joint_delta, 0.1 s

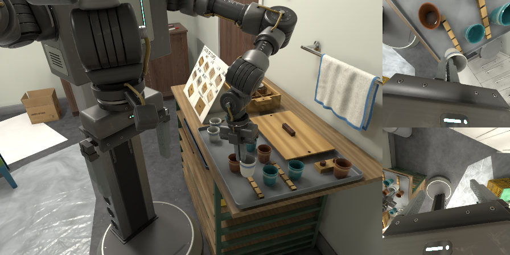R joints 112 34 -107 97 -84 18 151, 544 -275 430, 0 0 -100, 0 -100 0, 110. L joints 75 21 -107 104 -72 -25 96, 449 156 143, 10 3 -99, 97 23 11, 5. Torso joints 885. Base. Camera 863 -449 718, -62 58 -53, 71 70 -7

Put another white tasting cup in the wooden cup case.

R501498501501499500503500 L527543500563483510522496
